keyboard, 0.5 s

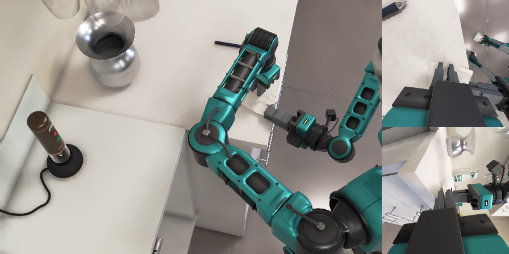R 134 1238 676, -79 15 60, -12 -99 9, 7. L 106 1245 761, 0 100 0, 72 0 -69, 14. Camera 2168, -6 89 46, 100 6 0

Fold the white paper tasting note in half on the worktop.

R> d19 r1 s16 L> x1
